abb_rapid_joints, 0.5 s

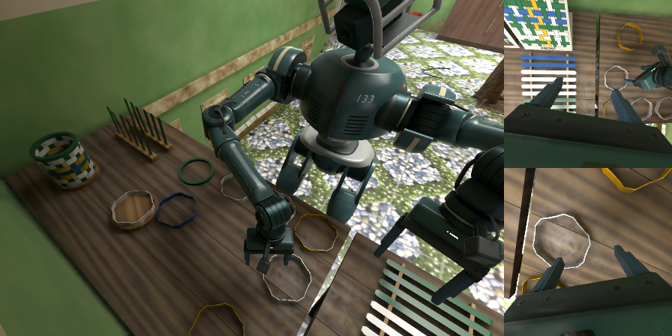R joints 86 8 -95 73 -95 79 32, 518 23 81, 8 5 -100, 56 -83 0, 93. L joints 128 59 -107 106 -79 81 31, 487 269 318, 38 -10 -92, -25 -97 0, 90. Torso joints 350. Base. Camera 761 125 732, -57 -37 -74, -56 83 2
T_ROB_R: MoveAbsJ [85.9,7.6,-94.7,72.7,-95.4,79.2,31.9], vmax, fine, tool0;
T_ROB_R: g_MoveTo 92.8;
T_ROB_L: MoveAbsJ [127.9,59.5,-106.7,106.1,-79.5,80.9,31.5], vmax, fine, tool0;
T_ROB_L: g_MoveTo 89.6;
Set_torso [350.0];
Set_base [0.0,0.0,0.0];

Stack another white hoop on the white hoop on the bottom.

T_ROB_R: MoveAbsJ [84.3,-2.1,-95.5,64.7,-95.8,77.7,29.8], vmax, fine, tool0;
T_ROB_L: MoveAbsJ [128.0,59.4,-106.6,106.0,-79.4,81.0,31.4], vmax, fine, tool0;
